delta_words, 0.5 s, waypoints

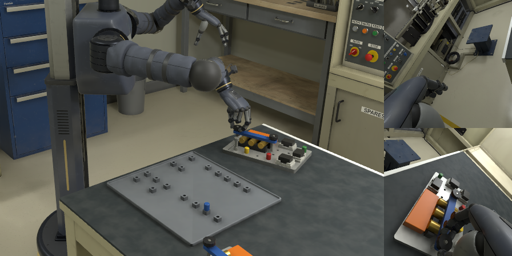R 183 729 1669, -1 100 0, 80 1 -61, 21, tips 13 27 124, 25 63 125, 6 63 125, -10 43 56, -22 42 51. L 93 546 2090, 0 100 0, -100 0 -3, 96, tips 15 12 123, 21 -106 124, 4 -106 125, -12 -107 122, -28 -104 102. Base. Camera 802, 1 41 91, 100 -3 0

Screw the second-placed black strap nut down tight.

R near 1 ccw 29 open 3t500498500i500502500m500502500r500500500l500500500 L right 0 B500500500
